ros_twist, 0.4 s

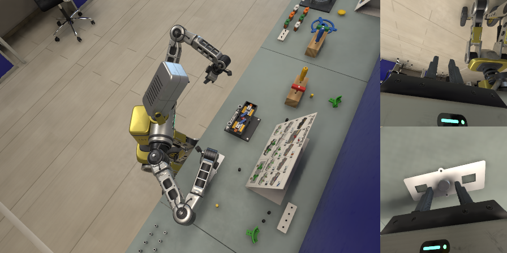R 291 -203 45, -9 5 -99, 49 87 0, 54. L 272 319 144, -51 13 -85, -25 -97 0, 26. Base. Camera 375 -619 1316, -14 46 -88, 99 5 -13

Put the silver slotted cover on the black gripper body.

right_twist: {linear: {x: 0.002, y: 0.000, z: -0.053}, angular: {x: 0.02, y: -0.01, z: 0.00}}
right_gripper: {position: 0.054}
left_twist: {linear: {x: 0.000, y: 0.000, z: 0.000}, angular: {x: 0.00, y: 0.00, z: 0.00}}
left_gripper: {position: 0.026}
cmd_vel: {linear: {x: 0.000, y: 0.000}, angular: {z: 0.000}}
